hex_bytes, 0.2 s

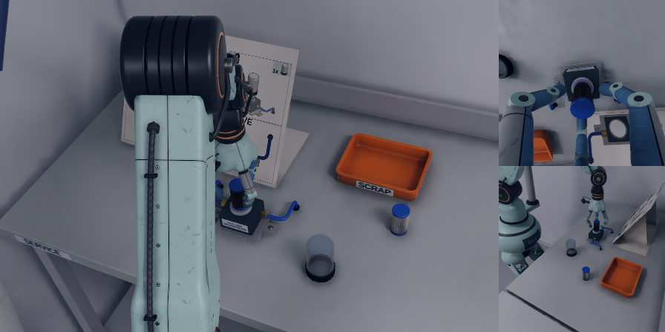R -101 819 759, 0 100 0, -48 0 88, 58, tips 0 -36 146, 33 19 147, -32 19 146. Base. Camera 917, -7 70 71, 100 10 0

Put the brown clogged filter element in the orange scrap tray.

800800800800800800A498008128007E57EC80081C7F1800800800800
